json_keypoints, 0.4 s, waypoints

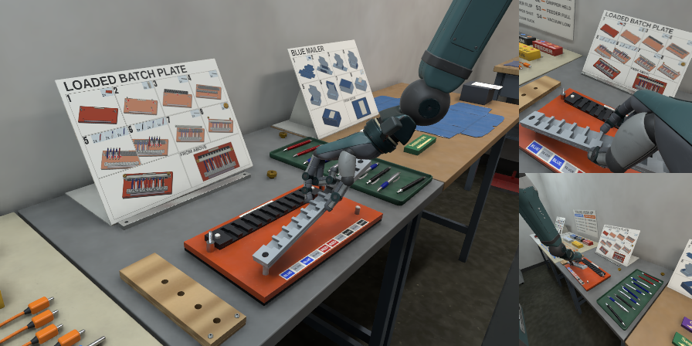R 362 -410 110, 45 3 -89, 1 -100 -3, 14, tips 16 28 124, 16 69 125, 6 45 63. Base. Camera 930 -78 460, -69 -58 -42, -66 75 5
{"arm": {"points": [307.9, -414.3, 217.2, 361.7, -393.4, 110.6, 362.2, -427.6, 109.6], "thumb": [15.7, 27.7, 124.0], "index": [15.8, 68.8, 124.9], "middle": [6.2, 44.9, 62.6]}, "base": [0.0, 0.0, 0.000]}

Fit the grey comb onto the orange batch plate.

{"arm": {"points": [304.6, -414.0, 209.2, 358.2, -399.3, 102.3, 358.5, -419.3, 101.6], "thumb": [19.7, 62.8, 108.8], "index": [20.9, 34.5, 110.0], "middle": [6.3, 44.1, 62.3]}, "base": [-0.1, 0.0, 0.000]}
